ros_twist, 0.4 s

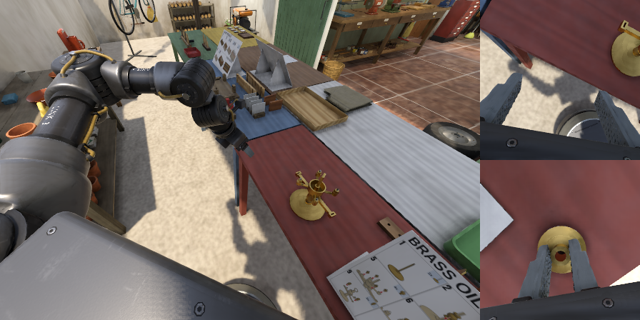R 131 -710 49, 25 7 -97, 30 -96 0, 21. L 544 180 274, 42 -25 -87, -51 -86 0, 84. Base. Camera 123 26 710, 62 24 -75, 36 -93 0

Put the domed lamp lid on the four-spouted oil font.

right_twist: {linear: {x: 0.175, y: 0.014, z: 0.113}, angular: {x: -0.06, y: -0.07, z: 0.36}}
right_gripper: {position: 0.000}
left_twist: {linear: {x: 0.000, y: 0.000, z: 0.000}, angular: {x: 0.00, y: 0.00, z: 0.00}}
left_gripper: {position: 0.084}
cmd_vel: {linear: {x: 0.000, y: 0.000}, angular: {z: 0.000}}
